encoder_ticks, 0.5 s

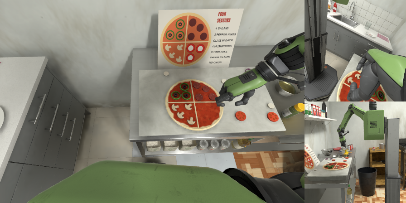R joints -48 140 109 46 61, 363 -248 1153, -20 -1 -98, -14 99 2, 22, tips 16 21 107, 17 73 108, 6 44 74, -10 40 66. Torso joints 887. Camera 114 4 1623, 47 3 -88, 7 -100 0
1498,3636,3290,2575,2739,22,16,21,107,17,73,108,6,44,74,-10,40,66,887

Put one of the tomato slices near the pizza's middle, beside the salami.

1518,3584,3319,2504,2768,22,16,21,107,17,73,108,6,44,74,-10,40,66,887
